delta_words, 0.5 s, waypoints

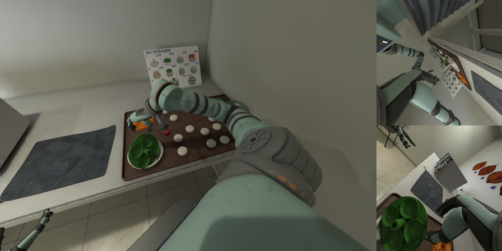R -180 372 325, -13 98 12, -99 -13 1, 48, tips 13 9 104, 18 69 105, 3 69 105. L -420 410 36, -34 21 91, -94 0 -35, 81, tips 13 10 103, 18 -89 104, 3 -90 105. Base. Head -44 47. Camera 1551, 0 73 68, 100 0 0

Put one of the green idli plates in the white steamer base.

R right 9 near 2 tipaway 11 ccw 17 tipleft 3 open 1t500500500i500501500m500499500 L right 0t500500500i500500500m500500500 B500500501
